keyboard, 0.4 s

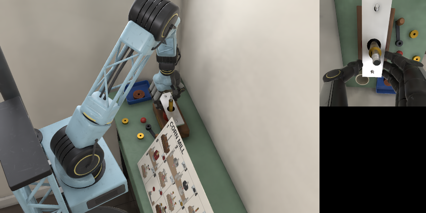R 24 1376 1188, 0 100 -1, -95 0 -31, 51, tips 0 -38 175, 30 37 178, 0 36 178, -30 36 178. Camera 1482, 0 77 64, 100 1 0

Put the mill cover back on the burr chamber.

> f3 x15 thumb 0 -7 4 index 0 4 1 middle 0 4 1 ring 0 4 1
